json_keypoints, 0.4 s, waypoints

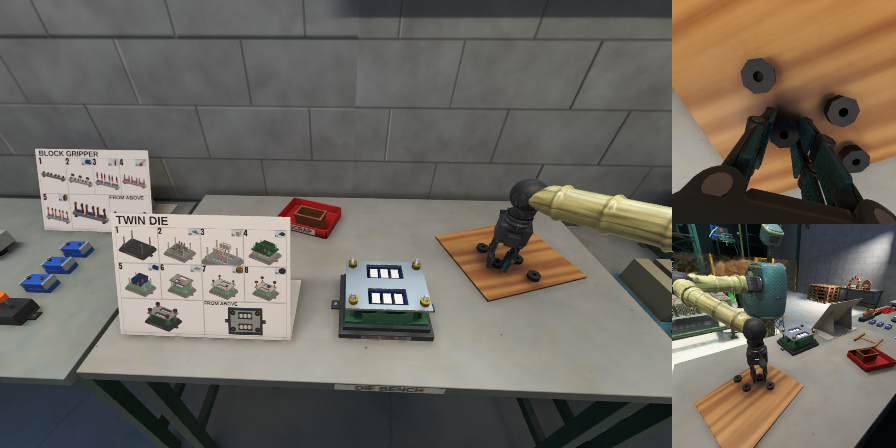R 751 -498 33, 0 0 -100, -44 -90 0, 31. Base. Camera 137 -2 659, 79 -1 -62, -1 -100 0
{"arm": {"points": [751.5, -498.5, 153.0, 762.4, -475.6, 33.1, 740.2, -521.1, 33.0]}, "base": [0.0, 0.0, 0.000]}

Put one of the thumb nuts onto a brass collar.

{"arm": {"points": [743.3, -479.8, 203.8, 750.9, -461.0, 83.9, 735.8, -497.8, 83.7]}}
